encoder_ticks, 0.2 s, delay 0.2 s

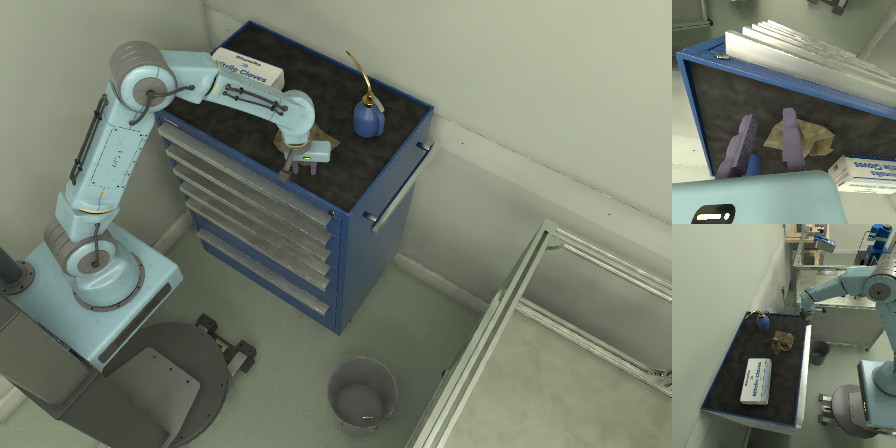R joints 18 31 -15 101 -5 57 -82, 508 -239 1058, 0 0 -100, -50 86 0, 31. Torso joints 594. Base. Camera -134 -741 2095, 46 27 -85, 55 -84 2
2249,2402,1881,3197,1989,2697,1113,31,594,0,0,2048

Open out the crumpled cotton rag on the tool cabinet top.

2206,2426,1920,3138,1959,2732,1088,31,594,0,0,2048
